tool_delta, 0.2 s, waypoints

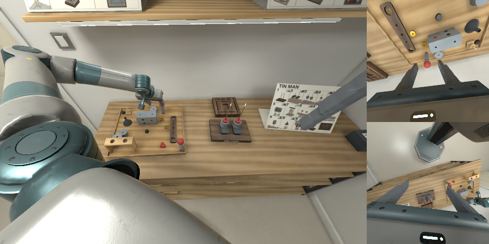R 297 223 145, -18 98 8, -92 -19 35, 128. L -165 608 635, 5 88 46, -99 0 11, 68. Base. Head 36 51. Camera 1584, 0 78 63, 100 0 0

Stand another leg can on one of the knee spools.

R500499500 L492553538497500495500 B500500500 E497499
